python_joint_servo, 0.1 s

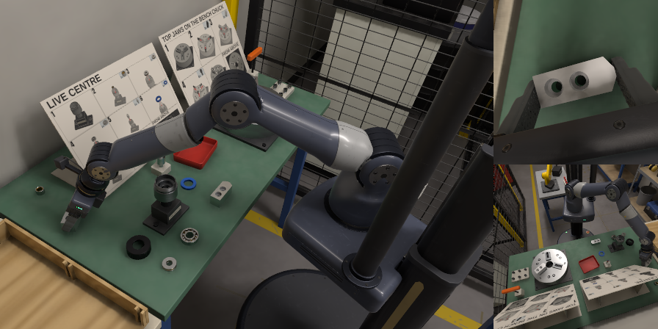R joints -47 74 46 -3 32 5, 556 530 24, 34 33 -88, 70 -71 0, 76. Torso joints 529. Base. Camera -177 749 863, 47 -57 -67, -70 -71 11
arm.servo_j([-0.824, 1.289, 0.796, -0.044, 0.565, 0.080])
arm.gripper.move(0.076)
torso.move(0.529)
base.move(0.000, 0.000, 0.000)

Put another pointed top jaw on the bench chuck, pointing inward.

arm.servo_j([-0.824, 1.255, 0.809, -0.039, 0.587, 0.071])
arm.gripper.move(0.064)
